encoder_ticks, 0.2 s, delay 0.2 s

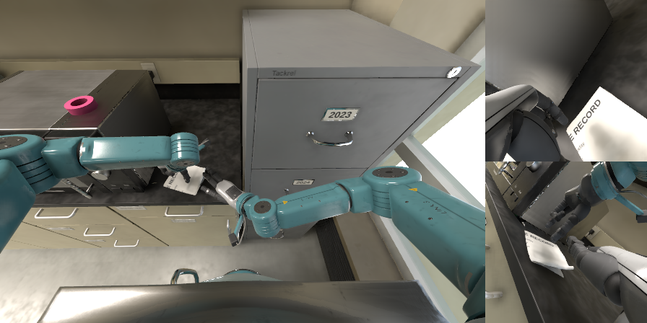R joints 61 22 -106 114 -14 -59 86, 382 67 931, 32 27 -91, 70 58 42, 30, tips 58 102 75, 25 142 99, 4 152 104. L joints 78 35 -97 109 50 -109 141, 442 225 969, 0 0 -100, -40 -92 -1, 42, tips 15 -7 124, 15 -85 125, 6 -44 75. Torso joints 399. Camera 116 -1 1450, 63 -1 -78, -2 -100 0
2745,2296,836,3342,1891,1377,3030,30,58,102,75,25,142,99,4,152,104,2938,2451,940,3291,2613,809,3657,42,15,-7,124,15,-85,125,6,-44,75,399

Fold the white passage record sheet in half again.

2745,2296,836,3342,1892,1377,3030,29,55,103,75,27,145,95,4,153,102,2918,2443,941,3271,2610,808,3683,42,15,-7,124,15,-86,125,6,-44,74,399
